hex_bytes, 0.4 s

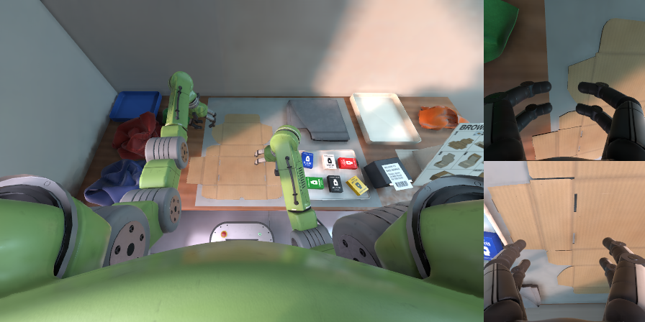R 133 668 332, 0 97 23, -100 0 1, 119, tips 18 -68 147, 18 68 147, -18 68 147, -18 -68 147. L -180 687 538, 21 98 0, 98 -21 0, 36, tips 18 26 131, 18 -26 130, -18 -26 130, -18 26 130. Base. Head 0 64. Camera 742, 0 90 44, 100 0 0

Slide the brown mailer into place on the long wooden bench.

84AAC684780768D7ED0CF80080080080080080080080080080080080080A807847800800800B73800800800800800800800800800800800800800800800800800
